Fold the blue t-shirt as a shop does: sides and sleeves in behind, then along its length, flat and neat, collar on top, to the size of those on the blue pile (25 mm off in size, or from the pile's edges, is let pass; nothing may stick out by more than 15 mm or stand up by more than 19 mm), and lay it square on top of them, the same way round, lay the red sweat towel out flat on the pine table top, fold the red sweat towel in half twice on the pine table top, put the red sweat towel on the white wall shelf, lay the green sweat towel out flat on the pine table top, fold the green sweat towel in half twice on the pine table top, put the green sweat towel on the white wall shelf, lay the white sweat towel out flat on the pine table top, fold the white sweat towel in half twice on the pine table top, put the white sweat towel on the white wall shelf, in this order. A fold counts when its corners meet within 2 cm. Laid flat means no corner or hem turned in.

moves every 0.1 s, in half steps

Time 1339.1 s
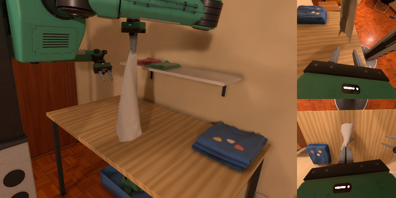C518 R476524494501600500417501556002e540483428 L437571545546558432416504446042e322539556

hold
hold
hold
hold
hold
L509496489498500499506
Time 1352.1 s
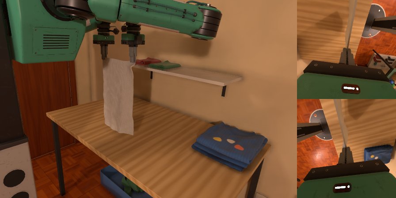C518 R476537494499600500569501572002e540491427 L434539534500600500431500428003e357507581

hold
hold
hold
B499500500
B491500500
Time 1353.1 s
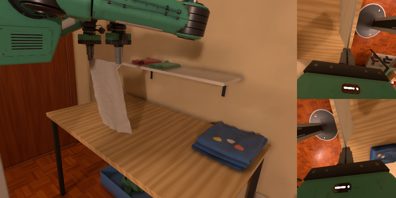C518 R458536476500600500569500572002e526491412 L416538516501600500431500428003e342507566

B445500500
B450500499
B460500499
B473500500
B488500501
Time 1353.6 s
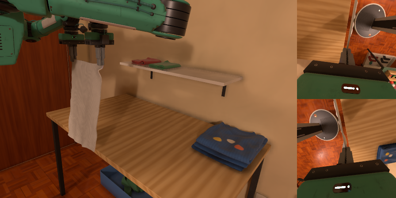C518 R444536460500600500569500572002e509491394 L402538500501600500431501428003e326507548

hold
hold
hold
hold
hold
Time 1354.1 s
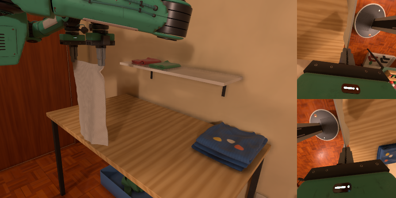C518 R444537461499600500569501572002e509491394 L403539501500600500431500428003e326507548

hold
hold
hold
hold
R499498497500500500500 L499498497
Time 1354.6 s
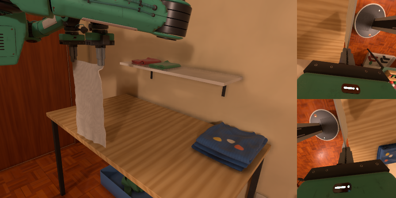C518 R444537461499600500569501572002e509491394 L403539501500600500431500428003e326507548

hold
hold
R490504483497500501500 L489506486497500503500e497490503
R482514470494500504500 L479514473493500506500e493480506
R477528462490500509500 L474526465492500509500e497474507
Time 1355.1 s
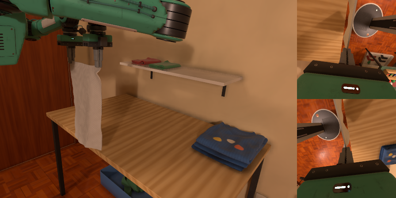C518 R442539457497600498569504572002e509493393 L400541497497600497431496428003e325505548

R479538458487500510500 L473538462489498510500e497488503
R488550467491498507500 L482550470492498509500
R497560481494498504500 L492560483495500507500
R501566487496500505500 L498566490496500505500
R504566491497500503500 L500566496497500503500
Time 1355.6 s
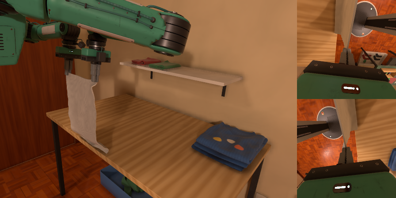C518 R439554452490599491569513571002e508502389 L397556492491599491432487428003e325508547

R509560500 L504562502
R514556508501500498500 L509556510501500498500
R524550519502500496500 L519552521503500497500
R535546530502498495500 L528548532503500497500
R540546537 L533546539503500497500
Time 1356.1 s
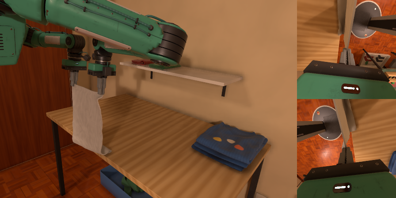C518 R445569458492599492569511572002e506508388 L403570498493599492431489428003e325514545

R540548537504500495500 L535548539505500498500
R538548534504500495500 L532550536505500498500e513524490
R536548529 L528550532504500495500e509526489
R533548525504500495500 L524550530504500495500
R531550524e491514511 L523550527503500497500
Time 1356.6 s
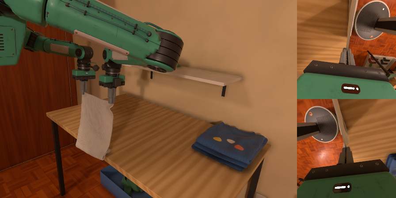C518 R454582467495600496569507572002e504513390 L412584507495600495431493428003e327519543

R532552527502498495500e491512516 L525550528503500497500
R534552528e488514517 L526552531503500497500
R533550525504500495500e487518514 L524554530505500498500
R533550525e487518514 L522552529505500498500
R531550524502500495500 L523550527503500497500
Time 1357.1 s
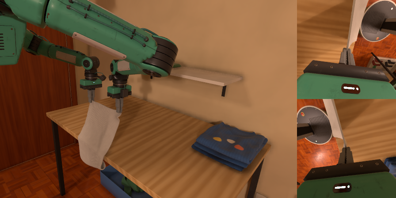C518 R462597476497600498569504572002e501517393 L419597515498600497431496428003e332523541

R533550525502500495500 L525550528504500495500
R534550528 L523552532
R534550528503500497500 L525550533503500497500
R534548528 L525548533
R536546527 L526546531
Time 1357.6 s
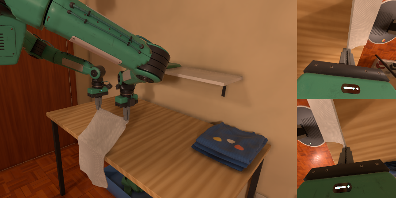C518 R470610484498600500569501572002e497523399 L427611523500600499431499428003e338528537

R536546527 L526546531
R536546527 L525546533
R536546529 L524546535
R536546529 L526544535
R537544529 L527544534
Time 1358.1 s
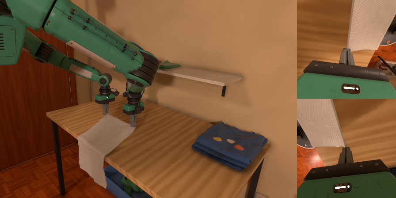C518 R478623493498600500569501572002e489528407 L436623531500600499431499428003e347533532

R538542528 L527542534
R532534521 L520534528
R524524515 L513524521
R515510505 L502514510
hold
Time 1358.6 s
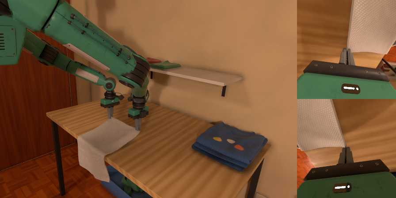C518 R483631498499600500569501572002e482532415 L441630537500600499431499428003e356535527

hold
L493500501
R506498496499500497500
hold
hold
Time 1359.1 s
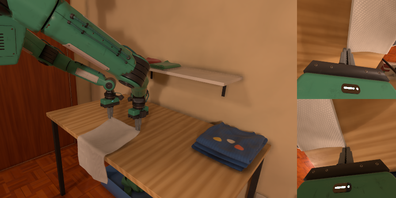C518 R483631499499600500569500572002e482532415 L441630537500600499431500428003e356535527

hold
hold
hold
hold
hold
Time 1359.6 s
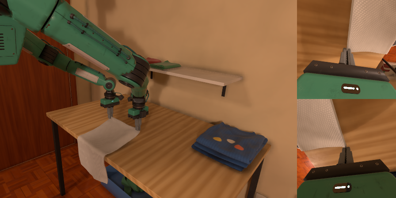C518 R483631499499600500569500572002e482532415 L441630537500600499431500428003e356535527

hold
hold
hold
hold
hold
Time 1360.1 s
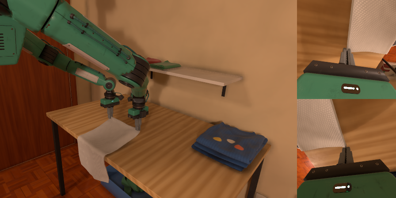C518 R483631499499600500569500572002e482532415 L441630537500600499431500428003e356535527

hold
hold
hold
hold
hold
hold
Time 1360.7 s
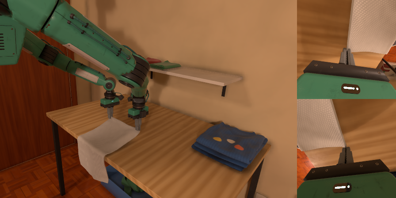C518 R483631499499600500569500572002e482532415 L441630537500600499431500428003e356535527

hold
hold
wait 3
R503498499 L500502500
R501498503 L504502500
R501496503 L503500499
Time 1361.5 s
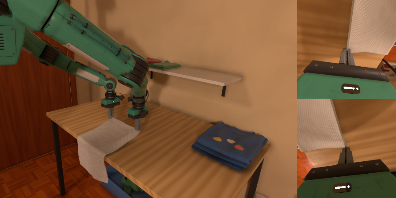C518 R483631499499600500570500572002e481532416 L442630537500600499431499428003e357536526

L499500497502500501500
hold
hold
hold
hold
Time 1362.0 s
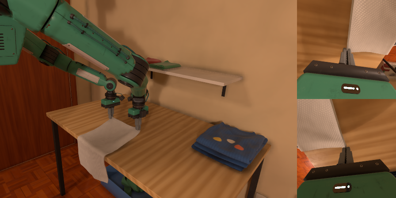C518 R483630499500600500569500572002e481532416 L442630537500600500431500428003e357536526

B502500500
B509500500
B520500500
B530500500
R505504502 B538500500
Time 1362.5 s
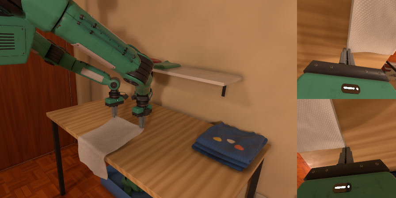C518 R490630506500600500569500572002e486532422 L448630543500600500431500428003e363536531

B543500500
B546500500
B546500500
B544500500
B540500500
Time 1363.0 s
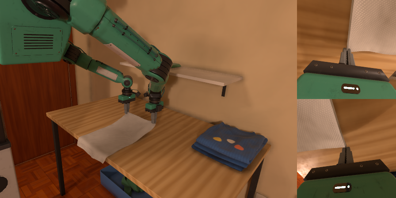C518 R507631524500600500569500572002e503532439 L466630561500600500431500428003e380536549

B533500500
B524500500
B515500500
hold
hold
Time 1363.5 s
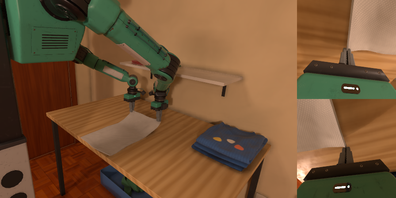C518 R514631531500600500569500572002e512532447 L472630568500600500431500428003e387536558

hold
hold
hold
hold
hold
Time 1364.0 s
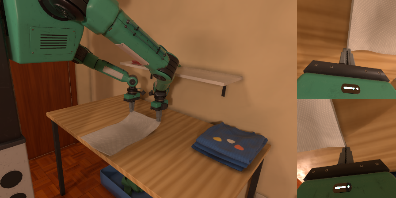C518 R514631531499600500569500572002e511532447 L472630568500600500431500428003e388536557

hold
hold
hold
R504498502501500498500 L503498503
R508500508503500497500 L509498508503500499500
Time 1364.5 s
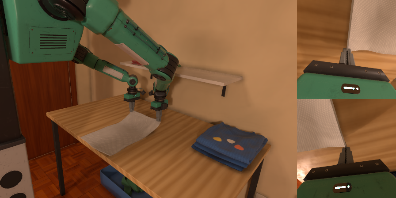C518 R514631531500600500569500572002e511532447 L472630568500600500431500428003e388536557

R509500508504500495500 L510498511503500497500
R508498506504500495500 L509498510
hold
R501498498
L498498499
hold
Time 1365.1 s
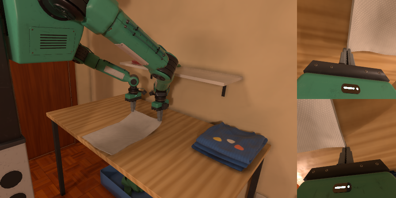C518 R515631533502600503569497572002e510532448 L474630570501600501431501428003e390536556

hold
hold
R501508498e494510508 L498508499e506510496
R501524498e494528508 L498524499e506528496
R499538497e493542506 L498538499e506540496
R499540497e493544506 L498540499e506542496
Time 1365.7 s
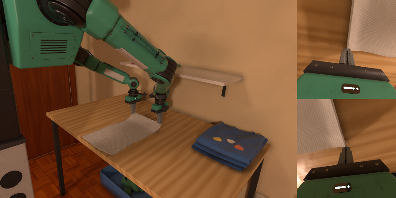C518 R515636533502600503569497572002e510537448 L474636570501600501431501428003e390541556

R501534498e496538505 L498534499e505538498
R501518498e498526505 L499520497e505526498
R499504497
L498496499
hold
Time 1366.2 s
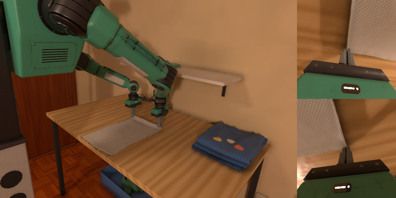C518 R516641533502600503569497572002e510542448 L474641570501600501431501428003e390546556

hold
hold
R503500499 L500500500
R504502502501500498500 L503500503
R507504505502500496500 L504500506503498499500
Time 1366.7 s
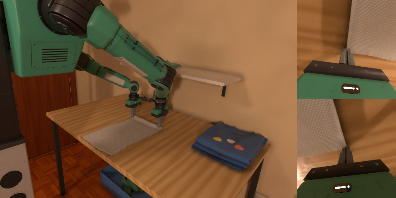C518 R516642534503600503569496572002e510542449 L475641571501600501431501428003e391546556

R510506507 L508502508
R509506508503500497500 L507504509503500497500
R509506508 L507502509
R508506506502500496500 L504502506
R507504503 L505500504
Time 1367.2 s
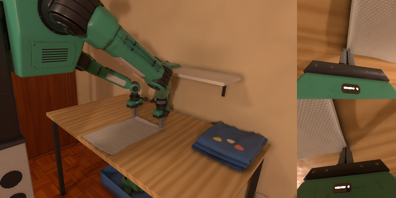C518 R519644536505600504569494572002e506543452 L477643573502600503431503428003e393546554

R502500501
hold
hold
hold
R501492498500500500534 L499496502501500498533
R501488498 L502492505
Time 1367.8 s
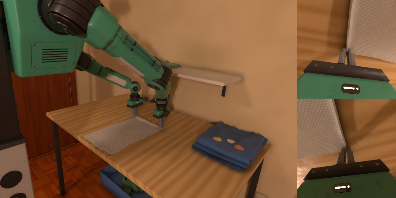C518 R519644537505600504569494572017e506543453 L477642574503600503431504428018e394546554

R501484498 L504488506
R498482499 L505486502
R498476499 L504482500499500502500
R497474497499500502500 L503476499497500503500
R497472497496500505500 L502472501497500503500
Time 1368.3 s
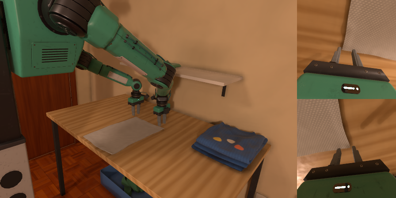C518 R519639536504600504569494572036e509541451 L479638575502600501431502428036e395544555

R497474497493500506500 L500472500497500503500
R496478498493500506500 L500476500497500503500
R498482499 L500480500497500503500
R498488499499500502500
hold
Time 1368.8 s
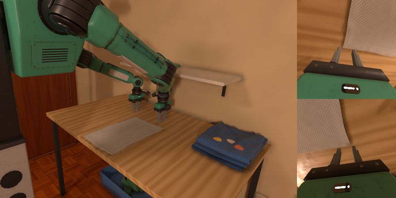C518 R519635537500600500569500573036e510539452 L479633576499600499431499428036e395542556

hold
hold
R499498497
L499496497
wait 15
R499502497 L498502499
R499514497e493514510 L498516499e511514494
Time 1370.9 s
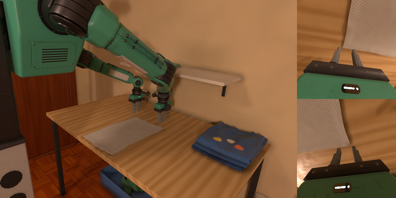C518 R519635537500600500569500573036e510539452 L479634576499600499431499428036e395542556

R497528497e494530508 L499530497e511530496
R498532499e495536507 L499532497e508536497
R498522499e494526508 L498520499e508526497
R499508497e494512508 Le508514497
hold
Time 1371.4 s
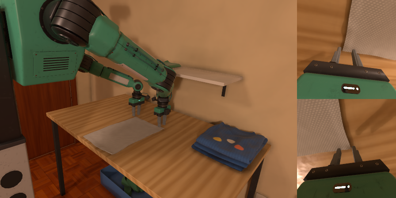C518 R519642537500600500569500573036e510545452 L479640576499600499431499428036e395549556

L497498497
hold
hold
R499502502499498502500 L503500499499500502500
R498504504497496503500 L505504498499502502500
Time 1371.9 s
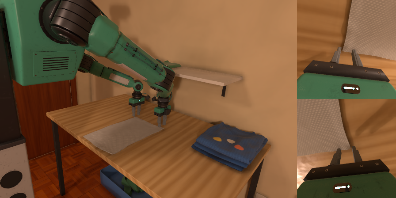C518 R519642537499600499568501573036e509546453 L480641576499600498431498428036e396549556

R500508504497492503500 L509508500498506504500
R500510504496490505500 L506510501498506504500
R499510502496492505500 L505508498497506503500
R496510500497494501500 L502510496
R496510498 L499510497
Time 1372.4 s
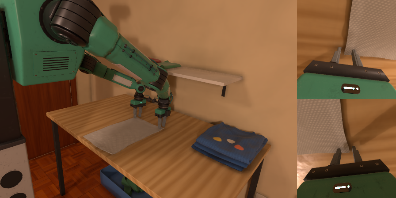C518 R519646539497600496563505578036e502547459 L481644576496600496428495431036e402550551

R500508496500500500500 L497508497
R499504497 L497506497
R497504497 L496504498
hold
hold
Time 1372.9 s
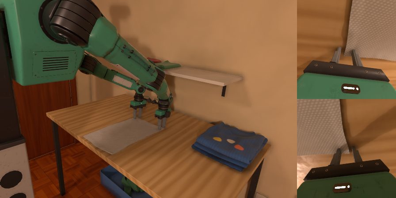C518 R520647539496600496563506578036e499547461 L481646576496600496428495431036e403550550

R498498495500500500492 L498500499502500501492
hold
R499498497500500500492
L496500498500500500492
R499498497501500498492
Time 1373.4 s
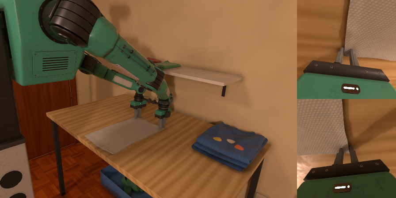C518 R520647538496600495563506577014e499547462 L481646576496600497428494431020e404550550

L498500499500500500492
R497500497500500500494
L497502497500500500494
R497500497500500500497
L496502498500500500497
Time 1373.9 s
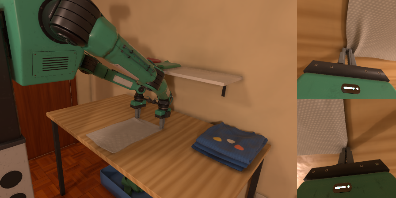C518 R520647539496600495563506577003e499547462 L481645576496600496428494431004e404550550

hold
L496504498500500500497
R497500497500500500497
hold
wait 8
R497492497 L496498498501502498500
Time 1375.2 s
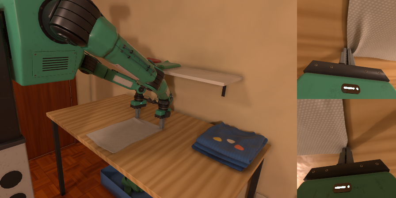C518 R519647539496600495563506577003e499547462 L481645576496600496428494431003e404550550

R497486497503500499500 L495490496
R494474493 L492478492503500499500
R491464490503500499500 L491466490
R488456488503500497500 L487460485502500496500
R485454485503500497500 L484458482502500496500
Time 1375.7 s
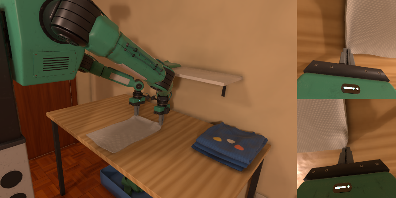C518 R518639537498600498563503577003e509545454 L479638573498600499428498431003e396549556

R479452478503500497500 L477454477503500497500e460484533
R473450473503500497500e544478460 L472450470503500497500
R469446467503500497500e544474460 L466446463504500495500
R464444462503502497500 L462444462504500495500
R462444462506502496500 L462446462503500497500
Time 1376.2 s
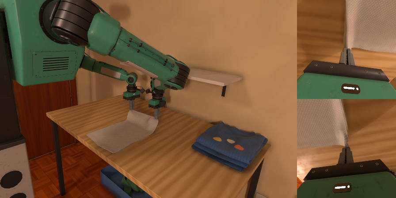C518 R510625529502600502564497577003e522539441 L471624565502600503428503431003e381545566

R464446462 L464448462503498497500
R466444463503502497500 L468448464502498496500
R466442468503502497500 L471446468502500496500
R466438468503500497500 L472444470503500497500
R467438466503500497500 L470442469503500497500
